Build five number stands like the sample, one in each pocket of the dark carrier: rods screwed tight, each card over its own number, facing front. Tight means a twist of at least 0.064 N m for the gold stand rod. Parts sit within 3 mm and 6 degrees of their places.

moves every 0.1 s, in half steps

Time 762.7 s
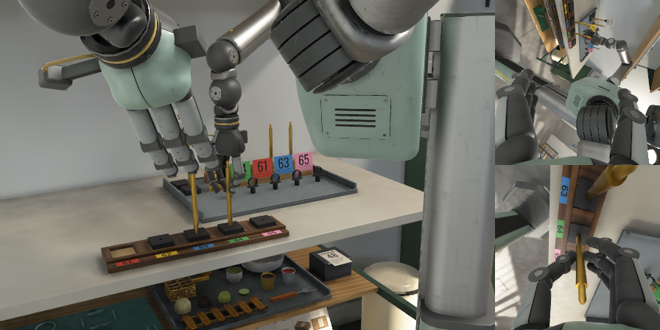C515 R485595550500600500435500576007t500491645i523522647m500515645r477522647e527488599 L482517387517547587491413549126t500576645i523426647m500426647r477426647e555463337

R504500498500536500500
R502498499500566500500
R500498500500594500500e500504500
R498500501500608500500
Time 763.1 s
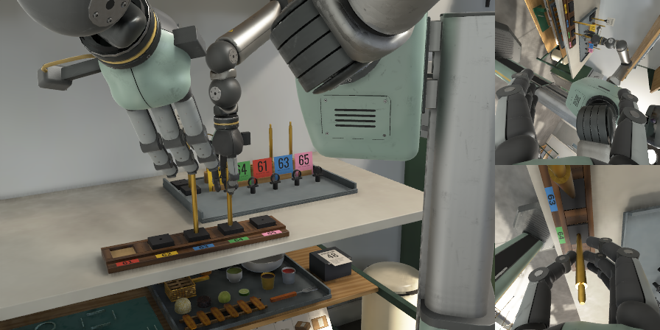C515 R485595550501600500476500597007t500491645i523522647m500515645r477522647e527489599 L482517387517547587491413549126t500576645i523426647m500426647r477426647e555463337

R498498501501610502500
R500500500501608502500e501504502
R501500502498608501500
R501498502500608500500
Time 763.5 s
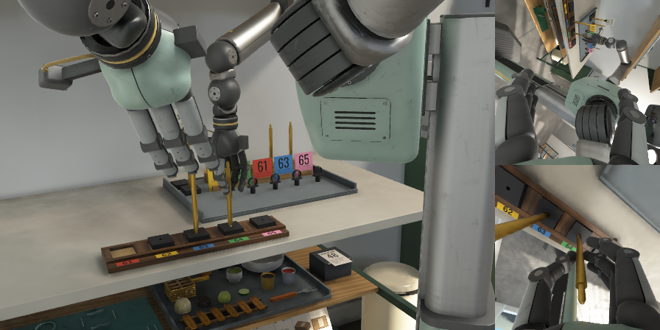C515 R484595550500600500555500584007t500491645i523522647m500515645r477522647e527490600 L482517387517547587491413549126t500576645i523426647m500426647r477426647e556464337

R501500502500608500500e499506503
R499500503500612500500
R502500504500612500500
R502498504500610500500e505506502
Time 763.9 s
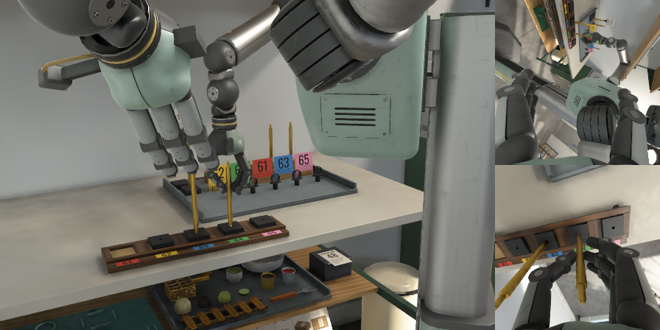C515 R484595550500600500599500517007t500491645i523522647m500515645r477522647e528492600 L482517387517547587491413549126t500576645i523426647m500426647r477426647e555463337

R503500503500608500500
R503500503500610500500
R503500503500610500500e503504503
R503500503500610500500
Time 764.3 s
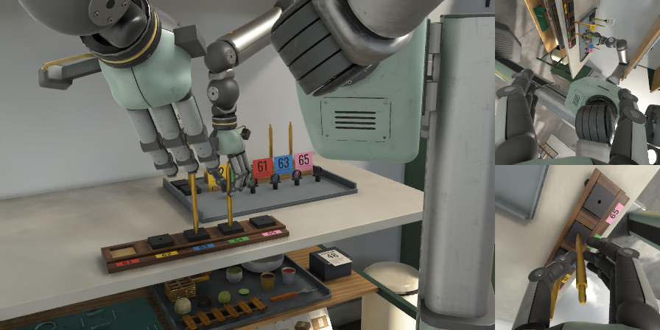C515 R484595551500600500580500440007t500491645i523522647m500515645r477522647e529493601 L482517387517547587491413549126t500576645i523426647m500426647r477426647e556464337

R505498502500610500500
R507498501500610500500e505506502
R506500499501610502500
R506500499501610502500
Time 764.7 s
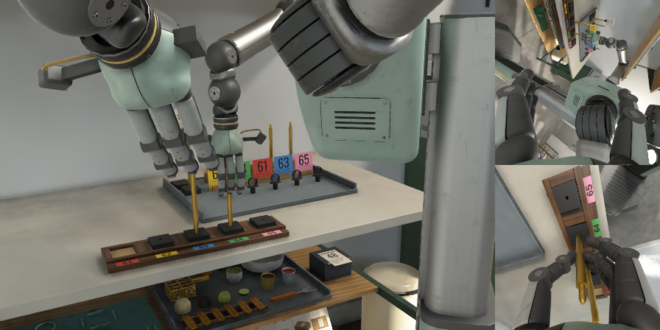C515 R485595551499600500510500401007t500491645i523522647m500515645r477522647e530495601 L482517387517547587491413549126t500576645i523426647m500426647r477426647e556464337

R504500500500608500500e501506502
R504500500500610500500
R504500498500610500500
R505500498500608500500e501504502
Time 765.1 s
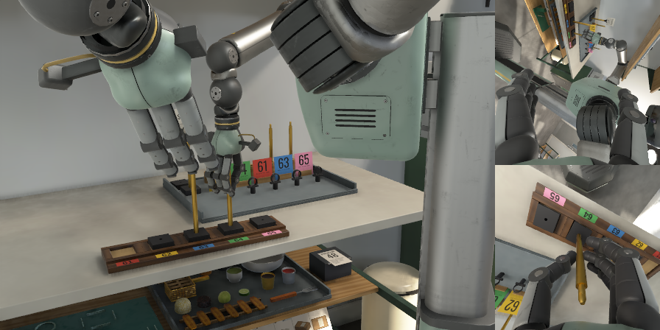C515 R486595551500600501435500424007t500491645i523522647m500515645r477522647e530497602 L482517387517547587491413549126t500576645i523426647m500426647r477426647e555463337

R504500498498610501500
R503500497500612500500
R503500497500608500500e498502501
R503500497500590500500
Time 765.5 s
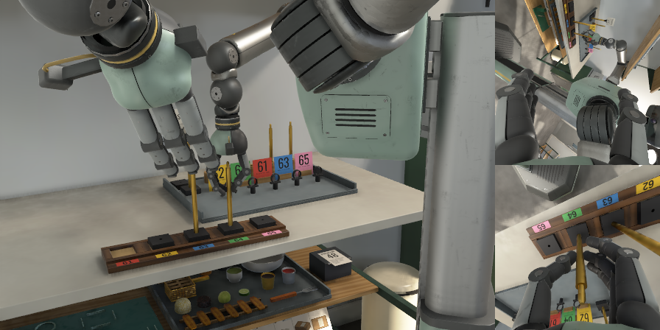C515 R486595550500600501400500495007t500491645i523522647m500515645r477522647e530498602 L482517387517547587491413549126t500576645i523426647m500426647r477426647e555463337

R502500499500572500500
R502500499500548500500
R502498499500530500500
R502498499500516500500
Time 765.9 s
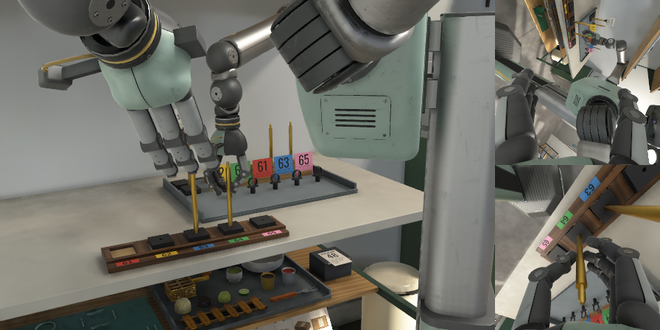C515 R486595550500600500406500534007t500491645i523522647m500515645r477522647e530498602 L482517387517547587491413549126t500576645i523426647m500426647r477426647e555463337

hold
hold
Rt500491500m500506500
Rt500494498m500505499
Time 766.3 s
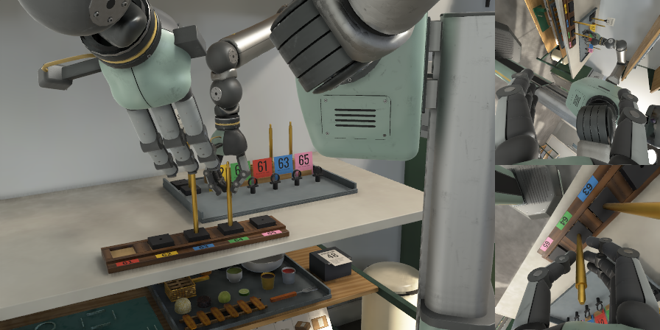C515 R486595550500600500407500536011t500488644i523522647m500517645r477522647e530498602 L482517387517547587491413549126t500576645i523426647m500426647r477426647e555463337

Rt500494498
Rt500491499m500507500
Rt500494501m500504502
Rt500496502m500502502
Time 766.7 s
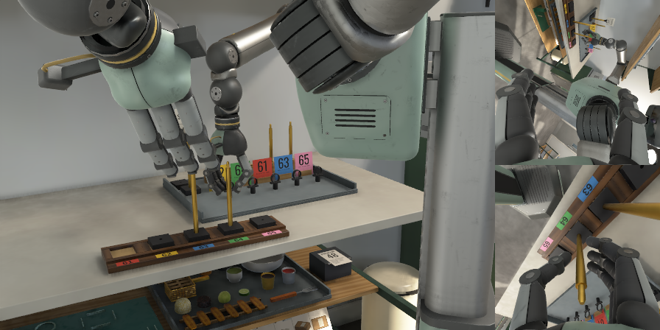C515 R486595550500600500407500536026t500480644i523522647m500524646r477522647e530498602 L482517387517547587491413549126t500576645i523426647m500426647r477426647e555463337

hold
Rt500500501m500499501
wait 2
R501500502500484500500
R499500503500464500500
R499500503500434500500e498492501
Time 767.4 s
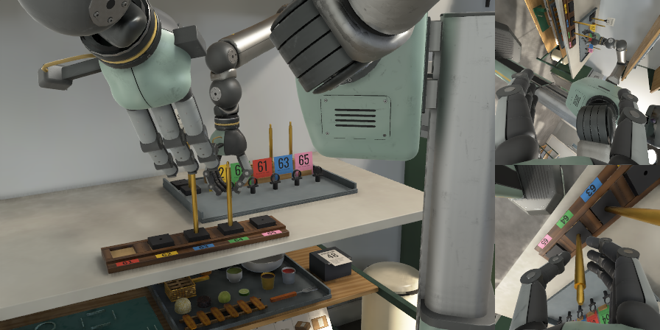C515 R486595550500600501403500524025t500480645i523522647m500523647r477522647e530498602 L482517387517547587491413549126t500576645i523426647m500426647r477426647e555463337

R501500502500406500500
R503498501500394500500
R503498501500392500500e500494500
R501498502498390501500
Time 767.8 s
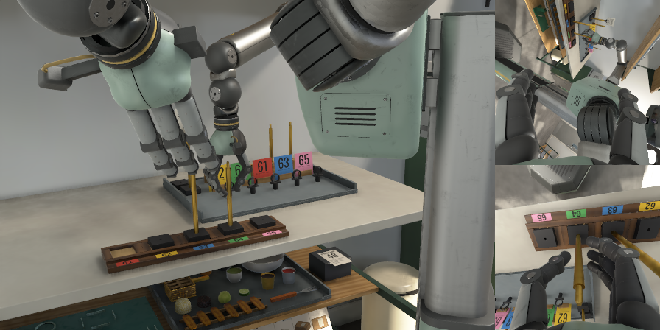C515 R485595551500600501412500452025t500480645i523522647m500523647r477522647e530497602 L482517387517547587491413549126t500576645i523426647m500426647r477426647e555463337

R503500501500390500500
R500498500500392500500e495490498
R500498500500392500500
R498498501500388500500
